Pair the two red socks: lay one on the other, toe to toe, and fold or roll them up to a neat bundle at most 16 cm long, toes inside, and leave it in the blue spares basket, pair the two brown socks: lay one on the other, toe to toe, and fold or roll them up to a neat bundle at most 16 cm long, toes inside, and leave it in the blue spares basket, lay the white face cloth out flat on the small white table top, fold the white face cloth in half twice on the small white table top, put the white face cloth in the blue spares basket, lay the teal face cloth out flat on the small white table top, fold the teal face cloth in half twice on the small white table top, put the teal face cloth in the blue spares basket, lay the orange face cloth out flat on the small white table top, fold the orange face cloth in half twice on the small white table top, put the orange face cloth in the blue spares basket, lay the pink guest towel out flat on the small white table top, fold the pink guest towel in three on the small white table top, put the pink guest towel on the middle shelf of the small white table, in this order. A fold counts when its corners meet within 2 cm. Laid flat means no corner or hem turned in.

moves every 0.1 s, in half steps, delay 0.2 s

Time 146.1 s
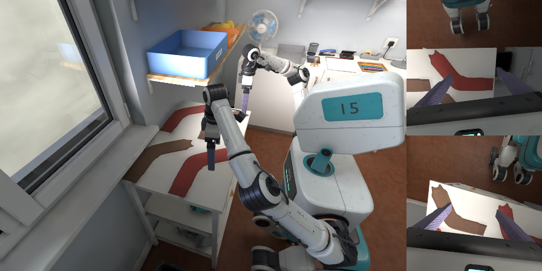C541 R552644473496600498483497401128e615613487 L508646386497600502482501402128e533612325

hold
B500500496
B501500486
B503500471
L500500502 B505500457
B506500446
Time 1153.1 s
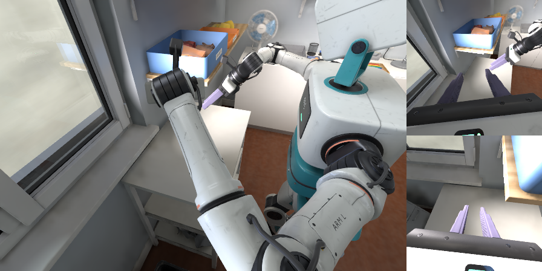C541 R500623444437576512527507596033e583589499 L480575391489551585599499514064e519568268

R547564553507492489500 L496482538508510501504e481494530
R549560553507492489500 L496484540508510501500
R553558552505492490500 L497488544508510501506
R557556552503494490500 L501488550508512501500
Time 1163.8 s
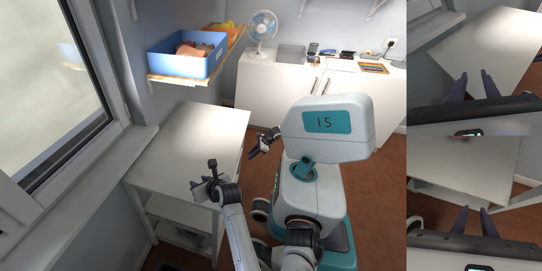C541 R572758490455589511515495599033e669662485 L491667374465570562587499550040e532646260

R475504493506484497500e469500527
R465504486506480497500e460504532
R454506479508476497500e450512539
R441508470508470499500e437518544
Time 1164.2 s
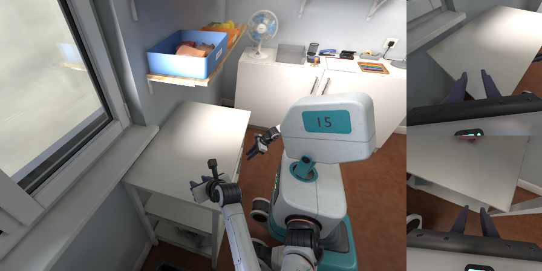C541 R568758489456589510506492600033e665662488 L491667374465570562586499550040e532646260

R432510457508468503500e431528543
R426512442506468505500e433542541
R421510433501468508500e434558533
R420508423497472510500e439570528
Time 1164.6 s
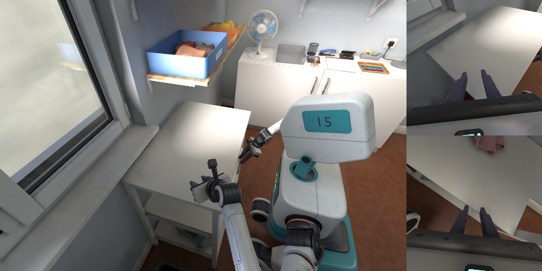C541 R554760480454589505483486598033e652666498 L491667374465570562586499550040e532645260

R420504419495478513500e440574518
R424500419492482515500e449580509
R432496424490488515500e464592498
R442494438488494515500e479592488
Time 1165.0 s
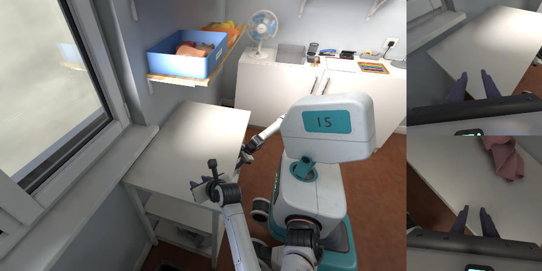C541 R537762464447585493465486593033e638680504 L491667374465570562586499550040e532646260

R447490450488500515500e488588481
R455492465488504515500e497578475
R466494478489508511500e505568472
R475496489489510509500e509556473
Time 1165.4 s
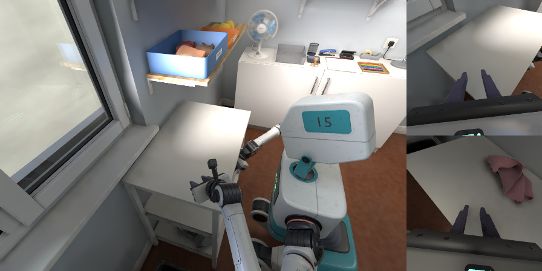C541 R524760451439577484464490593033e632701502 L491667374465570562587499550040e532646260

R482498498491510505500e509548475
R488500503494508503500e508536479
R492500501496506504500e508522485
Re505510492
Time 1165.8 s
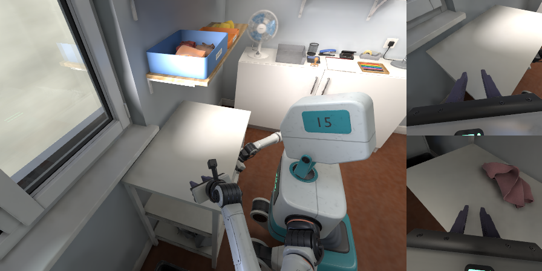C541 R519759450433573483471496596033e633715495 L491667374465570562587499550040e532646260

hold
hold
R487500489500500500503
R474500477500500500506
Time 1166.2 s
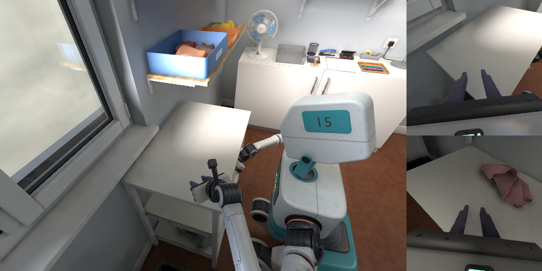C541 R519759450432572484472496596033e634717494 L491667374465570562587499550040e532646260

R461500468
R452500461500502500508
R446500458
R446498460500502502500
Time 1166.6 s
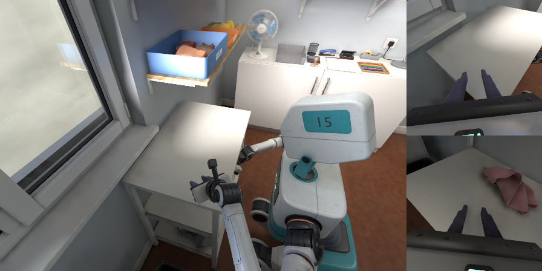C541 R511760443432572484473496596041e624727488 L491667374465570562586499550040e532646260

R444500464500504502500
R441500466500504502504
R440500463500504502500
R438502463500504502500
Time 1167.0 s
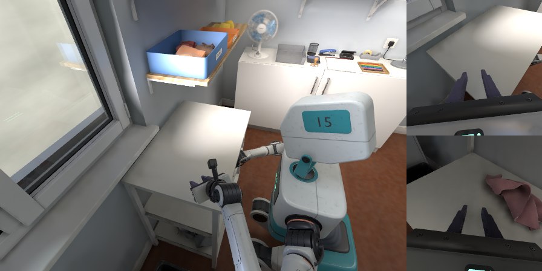C541 R500760436431571485475496597045e614734482 L491667374465570562586499550040e532646260

R437500465500504502500
R437498467500506502500
R437498469500506502500
R439500471500506502506
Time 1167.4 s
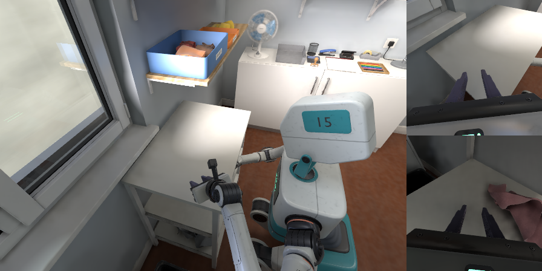C541 R486760428430571487478496597045e599739473 L491667374465570562586499550040e532646260

R450500481
R465498488500504502500
R483498494
R494498497500500500497
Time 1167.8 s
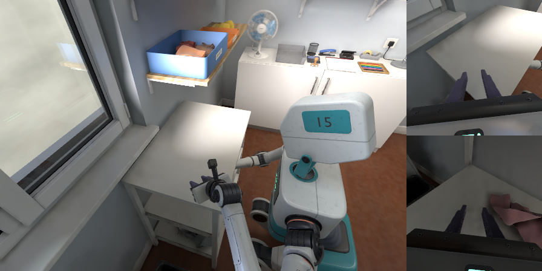C541 R473760423429570490482496598050e587740464 L491667374465570562586499550040e532646260

R500500500500500500500
hold
hold
hold
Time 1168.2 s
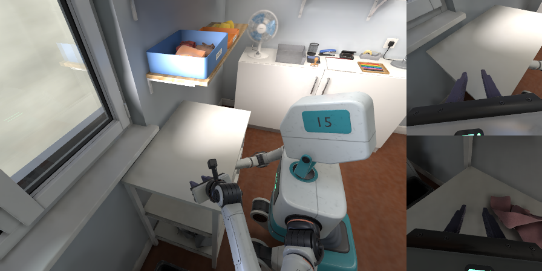C541 R472760422429570490482496598048e586740463 L491667374465570562587499550040e532646260

R486500499500498500490
R472498497500498500474
R460498500500496498500
R451500503500496498489
R447500504
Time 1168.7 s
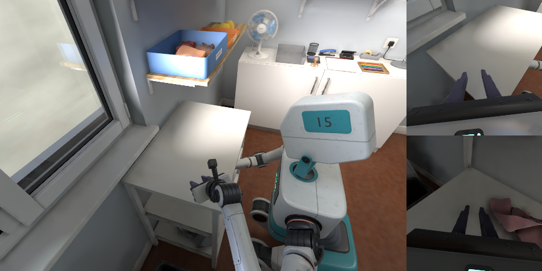C541 R469760422429570490482496598022e583739462 L491667374465570562586499550040e532646260

R451502509500498498496
R454500519
R457498530500500498495
R462500538
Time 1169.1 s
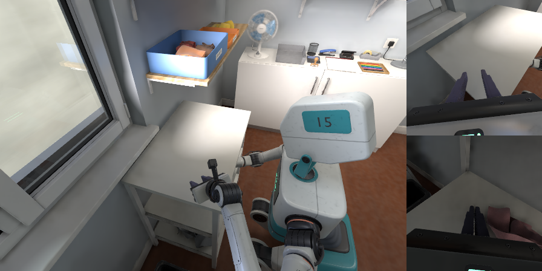C541 R458760423431571488479496598004e574734460 L491667374465570562586499550040e532646260

R469504545500500498500
R481512550502502498500
R489516547502504498500
R495522530500502498500
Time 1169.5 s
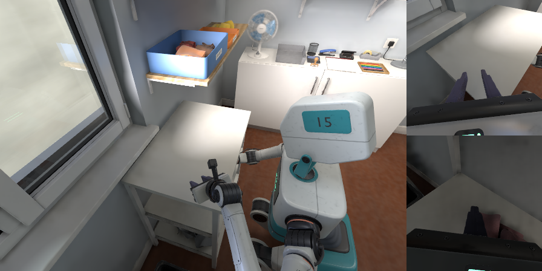C541 R449760433432572488479496598000e568728461 L491667374465570562586499550040e532646260

R497522512
R498514502
hold
hold
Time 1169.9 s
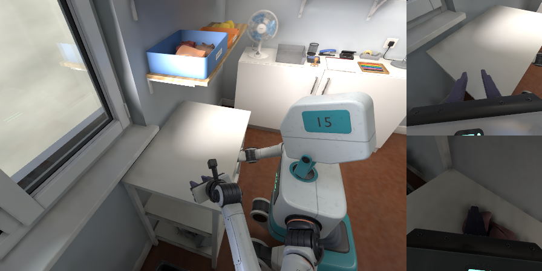C541 R448764439433573489480496598000e568728462 L491667374465570562587499550040e532646260

hold
R500502500
hold
R500504500
hold
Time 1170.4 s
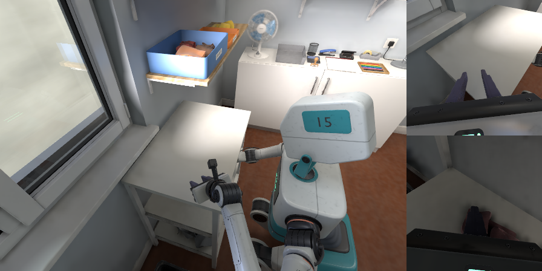C541 R448765438433573489480496598000e568728461 L491667374465570562587499550040e532646260

R502504500
R502504500
R500504500
R500504500
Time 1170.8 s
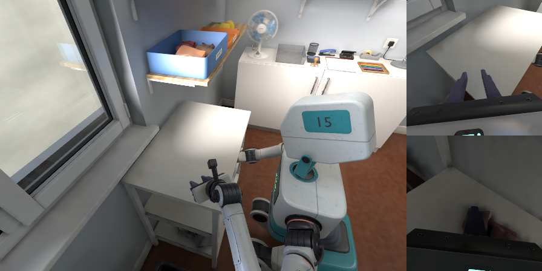C541 R448766438433573489480496598000e568728461 L491667374465570562587499550040e532646260

R501504494
R501504486
R502504478
R505504476
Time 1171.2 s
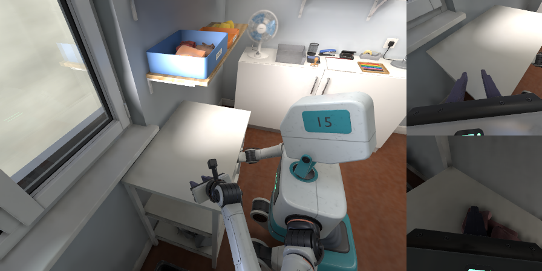C541 R448766438432573489480496598000e568728461 L491667374465570562587499550040e532646260

R505504476
R505504476
R503504476
R503504476
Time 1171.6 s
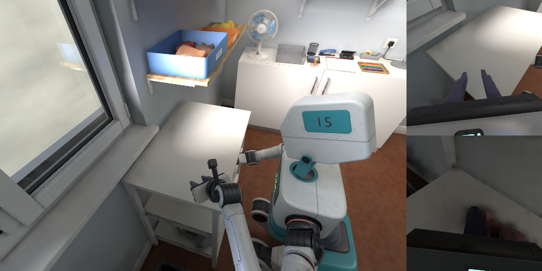C541 R448766433432573490480496598000e568729459 L491667374465570562587499550040e532646260

R505504474
R505504474
R502504482
hold
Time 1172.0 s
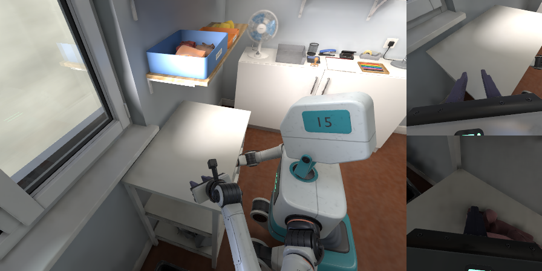C541 R449766427432573490480496598000e568730457 L491667374465570562587499550040e532646260

hold
R502504498
hold
hold
hold
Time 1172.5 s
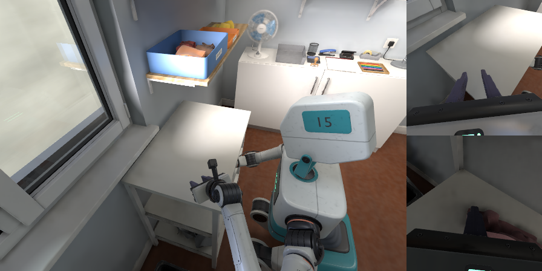C541 R449766426432573489480496598000e568730456 L491667374465570562587499550040e532646260

R502496502
R502490502500500498530
R499486508
R497486514500500500540
R496492518500500500540
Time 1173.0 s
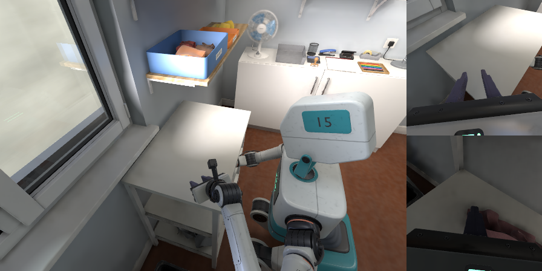C541 R450765426433573490480496598000e568730456 L491667374465570562587499550040e532646260

R496498516500500500525
R499500510
hold
hold
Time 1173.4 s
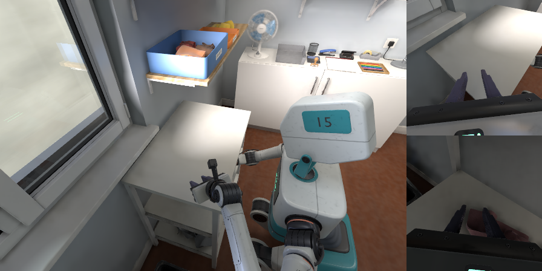C541 R449764429433573490480496598048e567729458 L491667374465570562587499550040e532646260

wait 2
R498502502500504500500
R495504508500508498503
R493508513500510498503
R492510515500510500497
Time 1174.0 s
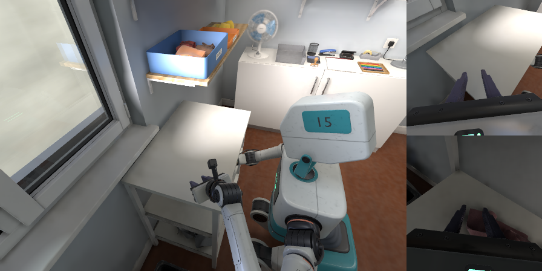C541 R449764430433574491482496598048e567729458 L491667374465570562587499550040e532646260

R495510513500508500500
R495506510500506500500
hold
hold
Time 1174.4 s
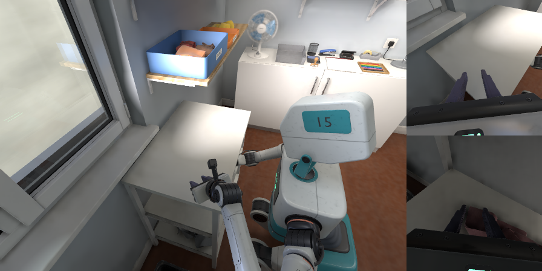C541 R447766433433574495488496599048e566729457 L491667374465570562586499550040e532646260

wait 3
R500502500
R500506500
R500508500
R502510500
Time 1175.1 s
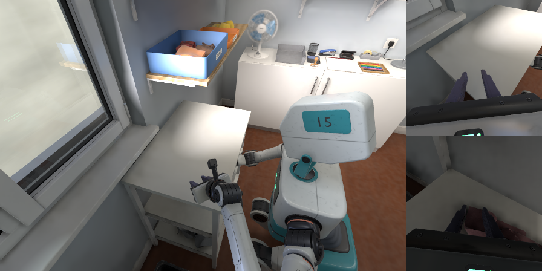C541 R447766433433574496489496599045e566729456 L491667374465570562587499550040e532646260

R502512500
R502512500
R502512500
hold
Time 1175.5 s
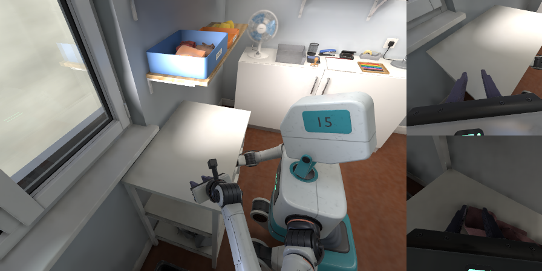C541 R447766433432573496489496599045e567729456 L491667374465570562587499550040e532646260

R502514500498500498494
hold
hold
R502514500498500498504
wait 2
R502514500498500496493
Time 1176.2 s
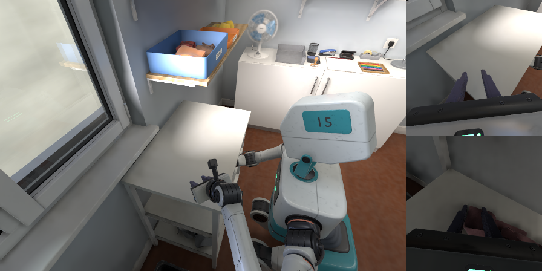C541 R447766433431573496490495599039e567730456 L491667374465570562587499550040e532646260

R502514504
R501514506498500498490
R501514508498500498490
R503514506498500496490
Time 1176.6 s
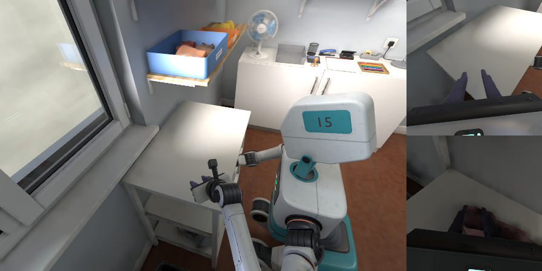C541 R447766433432573496489495599036e567729456 L491667374465570562586499550040e532646260

R503514508498500496490
R503514506498500496496
R503514510
R503514510500502498495
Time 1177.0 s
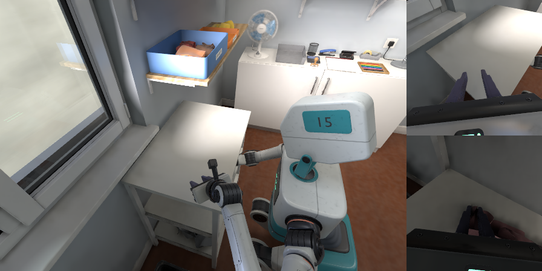C541 R446766435432573496489496599015e567729457 L491667374465570562586499550040e532646260

R503514512
R503514510500500496497
R503514512
R503514512
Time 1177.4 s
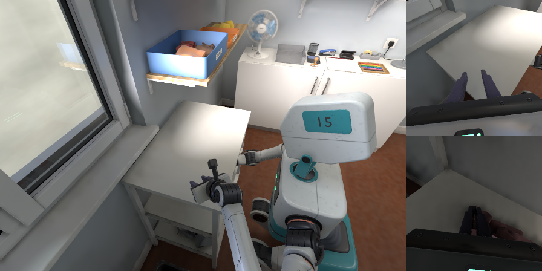C541 R446766436431573496489496599007e567729458 L491667374465570562587499550040e532646260

R503514512
hold
hold
hold
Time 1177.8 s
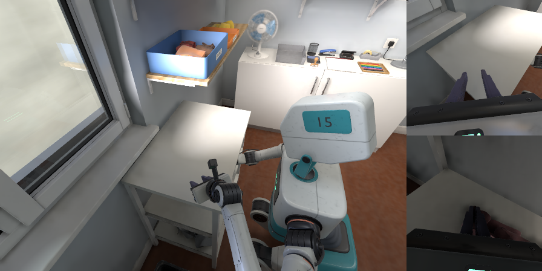C541 R446766437432573496489496599006e567729458 L491667374465570562587499550040e532646260

R503514506
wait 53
R504512504
hold
hold
hold
hold
hold
hold
hold
hold
hold
R503510506
R503506506
R504502504
R502500502
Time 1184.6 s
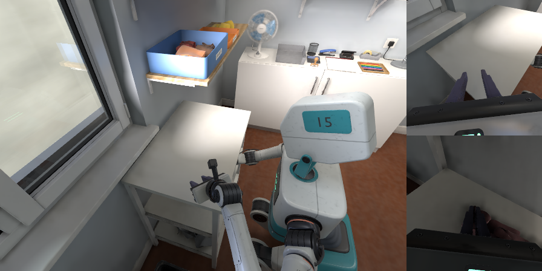C541 R446766438432573496489496599006e567729458 L491667374465570562587499550040e532646260

R500498502
R500496500
hold
R498498500
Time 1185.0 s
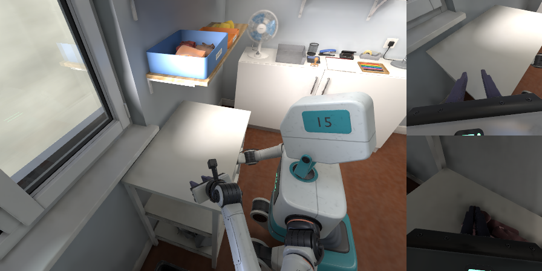C541 R447766438433574496489496599006e567728459 L491667374465570562587499550040e532646260

hold
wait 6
R502502500
R502504500500500500503
hold
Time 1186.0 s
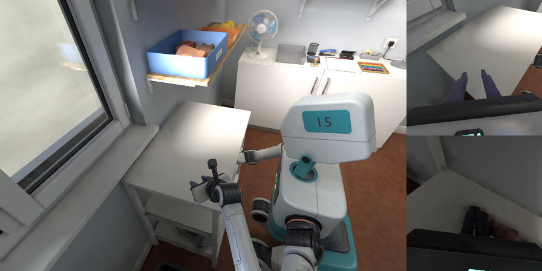C541 R446766438433574496490496599006e567728459 L491667374465570562587499550040e532646260

hold
R500502500500500500495
hold
hold
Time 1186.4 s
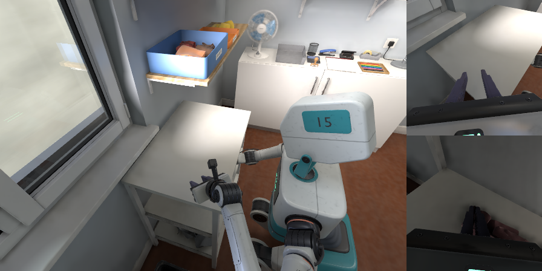C541 R447766438433574496490496599008e567728459 L491667374465570562587499550040e532646260

hold
hold
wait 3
R505484487498492502500
R511468471498484504500
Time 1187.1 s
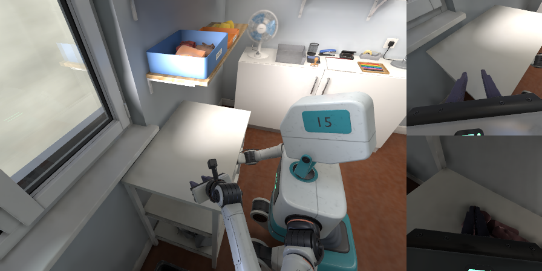C541 R447766438433574496490496599004e567728459 L491667374465570562587499550040e532646260

R529470457499486506500
R546484449499490506500
R557492452497494506500
R565496461498496504500
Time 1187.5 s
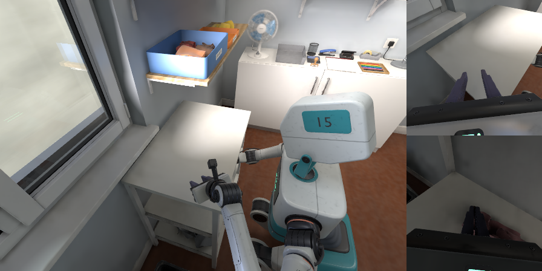C541 R450761432431572490482496598004e569729461 L491667374465570562587499550040e532646260

R571498475500496502500
R575500490
R574500502500496498500
R573500512
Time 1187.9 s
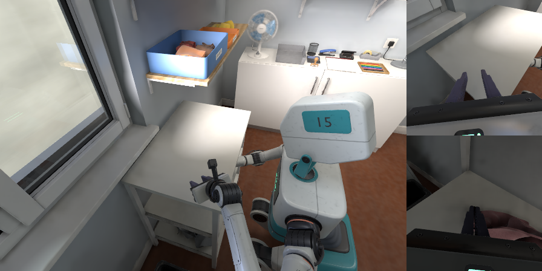C541 R466760424429569488479496598004e583737465 L491667374465570562587499550040e532646260

R574502522500496498500
R573502530500496496500
R571500532
R571500534500496498500
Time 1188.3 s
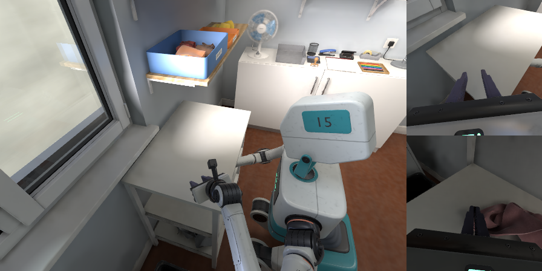C541 R483760427430570486477496597004e597738473 L491667374465570562587499550040e532646260

R571500536
R570498540500498498500
R568496545500498498500
R563496549
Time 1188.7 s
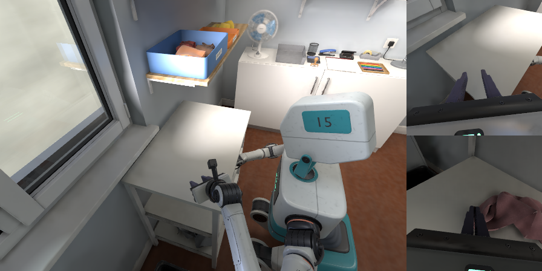C541 R497760433431571485475496597004e608735480 L491667374465570562587499550040e532646260

R561498551500496498500
R557500548
R546500541
R531500529
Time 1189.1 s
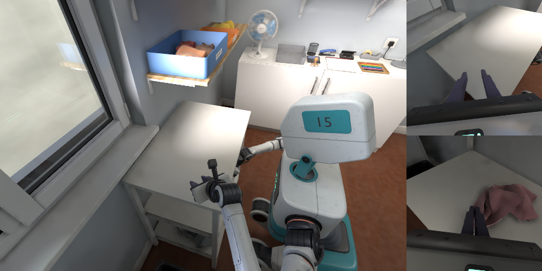C541 R511759443432572484473496596004e625725489 L491667374465570562587499550040e532646260

R514500516
R503500506
R500500502
hold
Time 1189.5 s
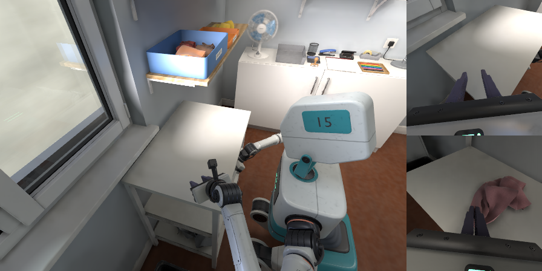C541 R519759450432572484473496596004e634716494 L491667374465570562587499550040e532646260

R500500500500498500500
hold
R502500498500498498500
R504500498500496498500e497486510
R508500497502494498500e496470518
